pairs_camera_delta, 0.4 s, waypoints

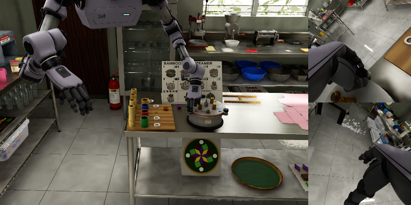R -266 8 902, 0 90 43, 89 20 -41, 96, tips 15 -12 123, 26 105 124, 5 106 125, -16 106 122, -40 102 103. L 208 36 1541, 1 90 43, 25 -42 87, 23, tips 15 -28 124, 22 -66 125, 5 -65 125, -12 -43 56, -28 -40 51. Base. Camera 806, 0 -90 -43

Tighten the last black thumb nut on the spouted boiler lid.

R: position x=+0 y=+0 z=+0 thumb thumb_x=+0 thumb_y=+0 thumb_z=+0 index index_x=+0 index_y=+0 index_z=+0 ring ring_x=+0 ring_y=+0 ring_z=+0 | L: position x=-1 y=-1 z=-2 rotation rx=-0.1 ry=+46.2 rz=+22.9 grip=-15 thumb thumb_x=+0 thumb_y=-10 thumb_z=-3 index index_x=+0 index_y=+4 index_z=-1 middle middle_x=+0 middle_y=+4 middle_z=-1 ring ring_x=+0 ring_y=+0 ring_z=+0 little little_x=+0 little_y=+0 little_z=+0 | base forward=+0 left=+0 turn_left=+0.0
